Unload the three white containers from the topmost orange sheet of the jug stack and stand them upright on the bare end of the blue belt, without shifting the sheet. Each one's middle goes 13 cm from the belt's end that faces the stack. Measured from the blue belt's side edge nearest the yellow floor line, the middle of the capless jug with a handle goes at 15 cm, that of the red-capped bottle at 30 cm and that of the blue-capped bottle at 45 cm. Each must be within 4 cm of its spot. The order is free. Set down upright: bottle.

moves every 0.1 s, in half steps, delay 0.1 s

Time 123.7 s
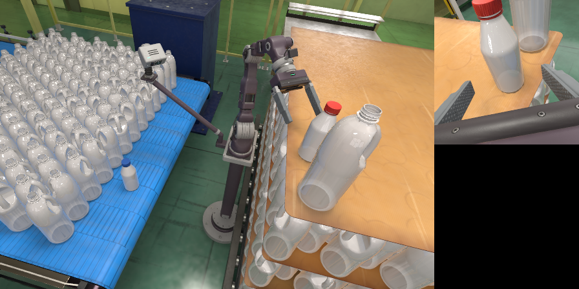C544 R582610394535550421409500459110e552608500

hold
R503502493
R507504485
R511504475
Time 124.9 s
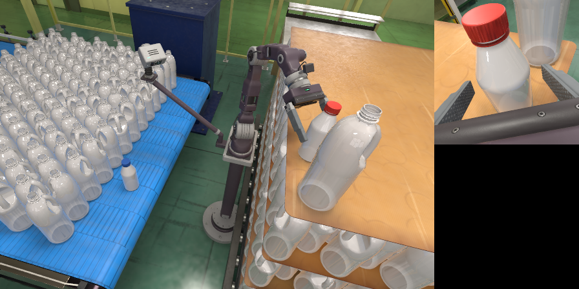C544 R590612377536550421409500459110e555603486

R507500485
hold
R500500497
hold
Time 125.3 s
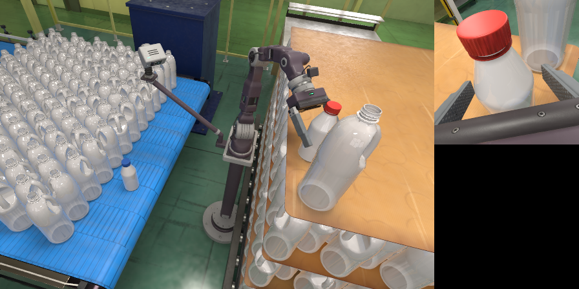C544 R591613373536550421409500459110e556603482

hold
R500500500500500500493
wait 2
R500500500500500500493
R500500500500500500493
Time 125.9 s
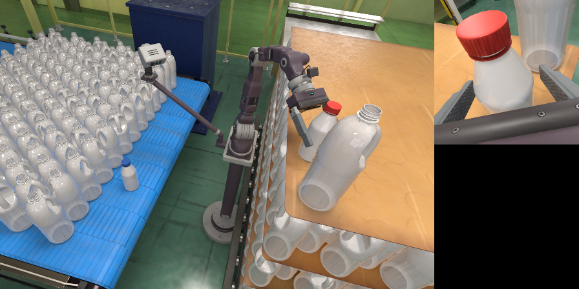C544 R591613373536550421409500459103e556603482

R500500500500500500493
R500500500500500500493
R500500500500500500493
R500500500500500500493
